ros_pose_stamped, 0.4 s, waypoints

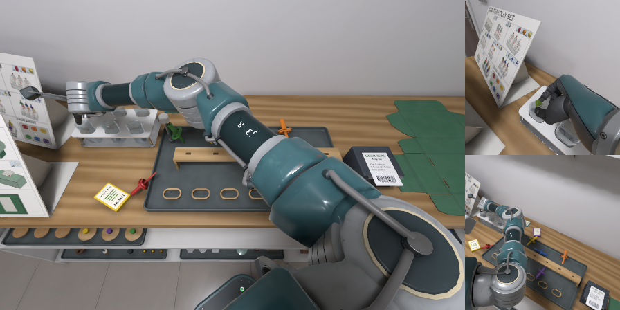R 797 93 1001, 25 43 -87, 95 -29 13, 4, tips 15 32 124, 16 58 126, 7 44 68, -10 42 60, -22 40 55. Base. Head -34 54. Camera 116 -42 1476, 48 -33 -82, -57 -82 0
pose: {position: {x: 0.7970, y: 0.0932, z: 1.0006}, orientation: {x: -0.766, y: -0.588, z: -0.240, w: 0.100}}
gripper: {position: 0.0039}
thumb: {thumb_x: 0.0154, thumb_y: 0.0321, thumb_z: 0.1243}
index: {index_x: 0.0159, index_y: 0.0583, index_z: 0.1262}
middle: {middle_x: 0.0067, middle_y: 0.0439, middle_z: 0.0676}
ring: {ring_x: -0.0096, ring_y: 0.0417, ring_z: 0.0600}
little: {little_x: -0.0218, little_y: 0.0400, little_z: 0.0545}
base: {forward: 0.0000, left: 0.0000, turn_left: 0.000}
head: {pan: -0.601, tilt: 0.950}

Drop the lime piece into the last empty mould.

pose: {position: {x: 0.7970, y: 0.0932, z: 0.9986}, orientation: {x: -0.769, y: -0.584, z: -0.239, w: 0.104}}
gripper: {position: 0.0000}
thumb: {thumb_x: 0.0156, thumb_y: 0.0380, thumb_z: 0.1233}
index: {index_x: 0.0167, index_y: 0.0521, index_z: 0.1247}
middle: {middle_x: 0.0067, middle_y: 0.0438, middle_z: 0.0677}
ring: {ring_x: -0.0097, ring_y: 0.0418, ring_z: 0.0593}
little: {little_x: -0.0208, little_y: 0.0395, little_z: 0.0545}
base: {forward: 0.0003, left: 0.0006, turn_left: 0.000}
